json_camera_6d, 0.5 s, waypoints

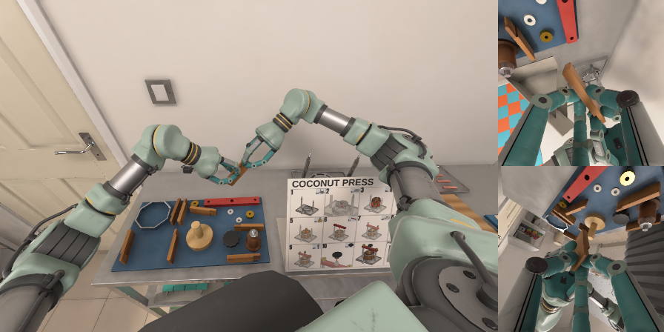R -8 -11 589, -66 71 24, 35 57 -74, 3, tips 0 -14 146, 5 5 145, -7 5 145. L -49 25 595, 65 35 67, -38 -61 69, 7, tips 0 16 146, 5 -6 144, -7 -6 144. Base. Head -24 41. Camera 631, 0 -75 -67
{"right": {"position": [-0.008, -0.011, 0.589], "rotation": [0.669, 0.404, 0.624, 0.349, 0.571, -0.743], "gripper": 0.003, "thumb": [0.000, -0.014, 0.146], "index": [0.005, 0.005, 0.145], "middle": [-0.007, 0.005, 0.145]}, "left": {"position": [-0.049, 0.025, 0.595], "rotation": [-0.656, 0.708, 0.262, -0.383, -0.611, 0.693], "gripper": 0.007, "thumb": [0.000, 0.016, 0.146], "index": [0.005, -0.006, 0.144], "middle": [-0.007, -0.006, 0.144]}, "base": [0.000, 0.000, 0.000], "head": [-0.420, 0.722]}

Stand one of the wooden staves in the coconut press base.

{"right": {"position": [-0.008, -0.012, 0.589], "rotation": [0.669, 0.404, 0.624, 0.349, 0.571, -0.743], "gripper": 0.000, "thumb": [0.000, -0.004, 0.141], "index": [-0.004, -0.002, 0.139], "middle": [0.003, -0.002, 0.138]}, "left": {"position": [-0.051, 0.025, 0.594], "rotation": [-0.656, 0.708, 0.261, -0.383, -0.611, 0.693], "gripper": 0.013, "thumb": [0.000, 0.020, 0.147], "index": [0.009, -0.008, 0.145], "middle": [-0.011, -0.008, 0.144]}, "base": [0.000, 0.000, 0.000], "head": [-0.420, 0.722]}
